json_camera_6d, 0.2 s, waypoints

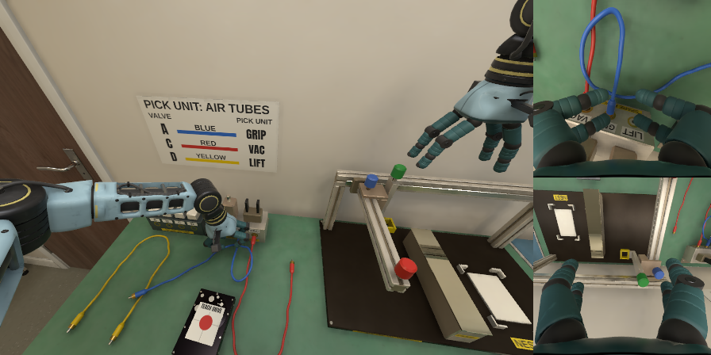R 354 -36 384, 0 78 63, -100 -6 7, 112, tips 19 -66 131, 19 66 131, -19 66 131, -19 -66 131. L -109 206 641, 19 73 65, -98 18 8, 29, tips 19 22 109, 19 -23 109, -19 -22 109, -19 22 109. Base. Camera 621, 0 -78 -63
{"right": {"position": [0.354, -0.036, 0.384], "rotation": [-0.092, 0.624, -0.776, -0.996, -0.058, 0.072], "gripper": 0.112, "thumb": [0.019, -0.066, 0.131], "index": [0.019, 0.066, 0.131], "middle": [-0.019, 0.066, 0.131], "ring": [-0.019, -0.066, 0.131]}, "left": {"position": [-0.109, 0.206, 0.641], "rotation": [0.055, 0.656, -0.753, -0.980, 0.178, 0.084], "gripper": 0.029, "thumb": [0.019, 0.022, 0.109], "index": [0.019, -0.023, 0.109], "middle": [-0.019, -0.022, 0.109], "ring": [-0.019, 0.022, 0.109]}, "base": [0.000, 0.000, 0.000]}

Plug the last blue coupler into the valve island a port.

{"right": {"position": [0.354, -0.037, 0.384], "rotation": [-0.093, 0.624, -0.776, -0.996, -0.057, 0.073], "gripper": 0.112, "thumb": [0.019, -0.066, 0.131], "index": [0.019, 0.066, 0.131], "middle": [-0.019, 0.066, 0.131], "ring": [-0.019, -0.066, 0.131]}, "left": {"position": [-0.166, 0.223, 0.617], "rotation": [0.531, 0.545, -0.649, -0.840, 0.438, -0.320], "gripper": 0.028, "thumb": [0.019, 0.023, 0.109], "index": [0.019, -0.022, 0.109], "middle": [-0.019, -0.022, 0.110], "ring": [-0.019, 0.023, 0.109]}, "base": [0.000, 0.000, 0.000]}
